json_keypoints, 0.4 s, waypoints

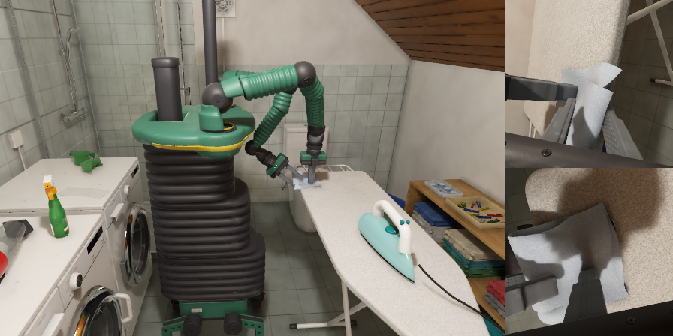R 469 21 895, -1 7 -100, 100 2 -1, 0. L 408 33 896, 80 -6 -60, -60 5 -80, 38. Base. Camera 123 -1332 1524, 5 92 -38, 100 -5 0
{"right": {"points": [470.5, 13.2, 1014.8, 459.3, 21.0, 895.2, 479.3, 21.4, 895.0]}, "left": {"points": [312.8, 40.5, 968.7, 391.0, 34.5, 873.4, 425.7, 31.5, 919.5]}, "base": [0.0, 0.0, 0.000]}

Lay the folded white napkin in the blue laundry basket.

{"right": {"points": [470.6, 13.7, 1013.3, 459.4, 21.8, 893.7, 479.4, 22.3, 893.5]}, "left": {"points": [305.5, 41.4, 968.8, 391.2, 34.6, 883.6, 410.6, 33.0, 909.3]}, "base": [0.2, 0.0, 0.000]}
